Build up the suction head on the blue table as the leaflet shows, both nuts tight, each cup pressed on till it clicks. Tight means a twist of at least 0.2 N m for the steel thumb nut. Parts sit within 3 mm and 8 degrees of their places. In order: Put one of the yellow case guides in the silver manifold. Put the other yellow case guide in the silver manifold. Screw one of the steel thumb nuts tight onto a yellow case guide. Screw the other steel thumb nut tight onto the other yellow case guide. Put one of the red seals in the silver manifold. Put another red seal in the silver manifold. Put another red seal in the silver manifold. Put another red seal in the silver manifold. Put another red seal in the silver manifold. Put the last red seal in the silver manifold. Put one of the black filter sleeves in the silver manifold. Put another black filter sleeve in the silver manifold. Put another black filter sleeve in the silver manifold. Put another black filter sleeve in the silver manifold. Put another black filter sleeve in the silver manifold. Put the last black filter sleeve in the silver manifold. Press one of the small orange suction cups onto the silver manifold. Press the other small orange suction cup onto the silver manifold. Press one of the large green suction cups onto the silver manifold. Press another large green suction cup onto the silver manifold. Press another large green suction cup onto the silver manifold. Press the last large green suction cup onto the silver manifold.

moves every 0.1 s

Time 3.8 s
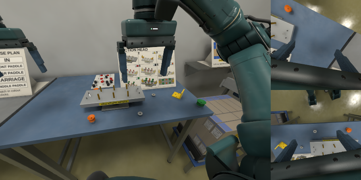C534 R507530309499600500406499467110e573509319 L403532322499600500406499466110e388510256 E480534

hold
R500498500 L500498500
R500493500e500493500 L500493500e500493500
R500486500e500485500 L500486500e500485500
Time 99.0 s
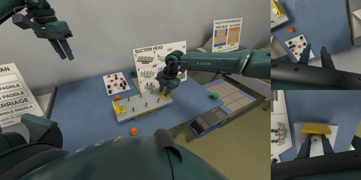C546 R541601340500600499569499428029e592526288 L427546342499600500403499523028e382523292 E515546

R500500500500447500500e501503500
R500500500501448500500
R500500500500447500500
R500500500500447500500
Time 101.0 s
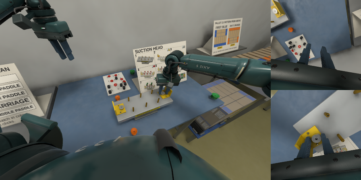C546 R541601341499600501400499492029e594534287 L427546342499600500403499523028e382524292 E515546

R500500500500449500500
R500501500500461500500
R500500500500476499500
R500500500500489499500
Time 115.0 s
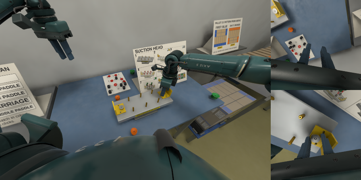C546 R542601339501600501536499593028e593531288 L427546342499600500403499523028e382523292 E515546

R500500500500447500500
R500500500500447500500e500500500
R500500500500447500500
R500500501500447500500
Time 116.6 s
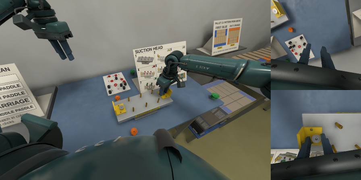C546 R541601341499600500417499444029e594535287 L427546342499600500403499523028e382524292 E515546

R500500500500500500471
hold
hold
hold
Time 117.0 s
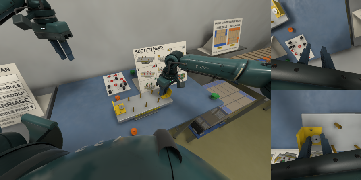C546 R541601340498600500418499443025e594535287 L427546342499600500403499523028e382524292 E515546

R502500501500504500500
R502500501500523500500
R502500501500544499500
R502500501500553499500
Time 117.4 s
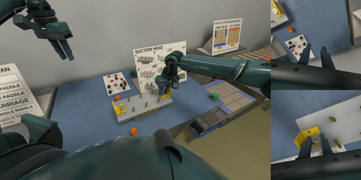C546 R541601340499600500401499484025e594535288 L427546342499600500403499523028e382524292 E515546

R502500501501555499500
R502500501501555499500e499493500
R502500501500556500500
R502500501500556500500
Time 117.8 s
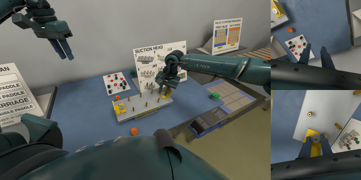C546 R542601340499600501421499562025e594532287 L427546342499600500403499523028e382523292 E515546

R502500501500555499500
R502500501500555499500
R502500501500556500500
R502500501500556500500
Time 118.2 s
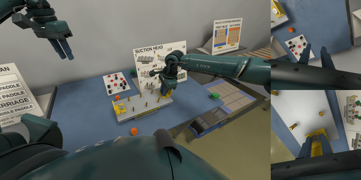C546 R541601340500600501492499600025e593532287 L427546342499600500403499523028e382523292 E515546

R502500501500555499500
R502500501500555499500
R502500501500556500500e499493500
R502500501500556500500
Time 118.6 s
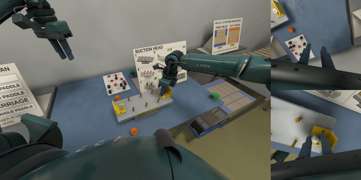C546 R541601339500600500568499573025e593531288 L427546342499600500403499523028e382524292 E515546

R502499501500555499500
R502499501500555499500
R501500501500556500500
R501500501500556500500
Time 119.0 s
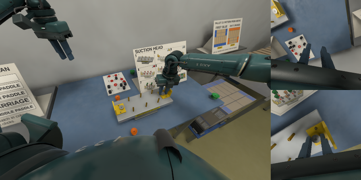C546 R541601339501600499600499500025e593529288 L427546342499600500403499523028e382523292 E515546

R501500501500556500500
R502500501500555499500e497491500
R502500501500555499500
R502500501500555499500
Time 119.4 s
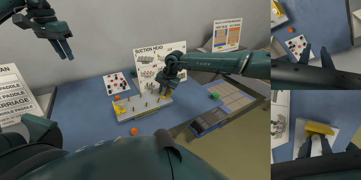C546 R540601340500600499568499426025e592526288 L427546342499600500403499523028e382523292 E515546

R502500501500556499500
R502500501500556499500
R502500501500555500500
R502500501500555500500
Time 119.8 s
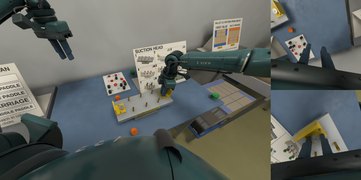C546 R540601340499600499502499400025e591524288 L427546342499600500403499523028e382523292 E515546

R501499501500552499500
R501499501500532499500
R501499501500512500500
hold
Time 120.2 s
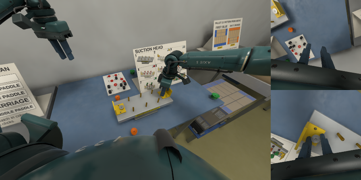C546 R541601340499600499454499411025e590523288 L427546342499600500403499523028e382523292 E515546

hold
R501499501500500500514
R501499501500500500504
R501499501500497500500
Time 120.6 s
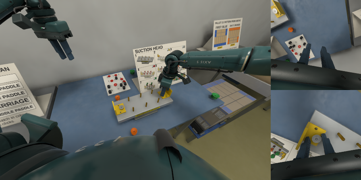C546 R541601341499600500454499411032e590523288 L427546342499600500403499523028e382523292 E515546

R499500500500478500500
R500500500500458500500
R500500500500449500500
R500500500500447500500
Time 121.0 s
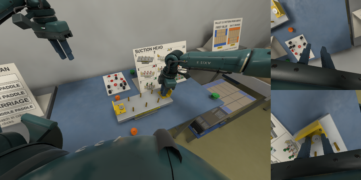C546 R541601340499600499505499400029e591525288 L427546342499600500403499523028e382523292 E515546

R500501500500446500500e501503500
R500500500500447500500
R500500500501447500500
R500500500501447500500
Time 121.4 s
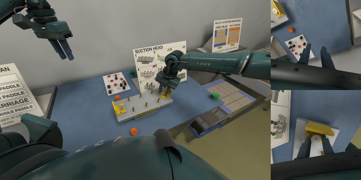C546 R541601340500600499582499443029e592527288 L427546342499600500403499523028e382523292 E515546

R500500500500447500500
R500500500500447499500
R500500500500447499500
R500500500500447500500
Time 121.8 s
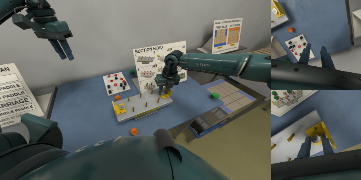C546 R541601340501600500598499519029e592529288 L427546342499600500403499523028e382523292 E515546

R500501500500447500500
R500501499500446500500e500500500
R500500500500447500500
R500499501500447500500
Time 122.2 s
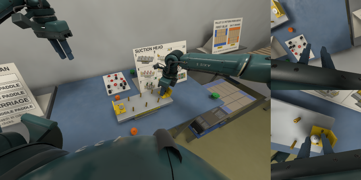C546 R541601340501600501554499584029e593529288 L427546342499600500403499523028e382523292 E515546

R500500500500447500500
R500500500500447500500
R500500500500447500500
R500500500500447500500
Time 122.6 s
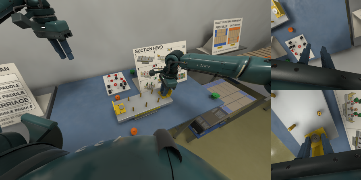C546 R542601340500600502477498597029e593531287 L427546342499600500403499523028e382523292 E515546

R500500500500446500500
R500500500500446499500
R500500500500447499500
R500500500500447500500e500498500
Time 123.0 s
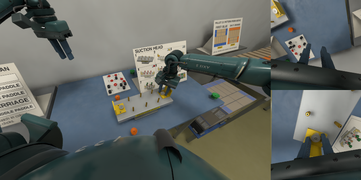C546 R542601340500600501413499550029e594533287 L427546342499600500403499523028e382523292 E515546

R500500500500447500500
R500500500500447500500
R500501500499447500500
R500500500500450500500
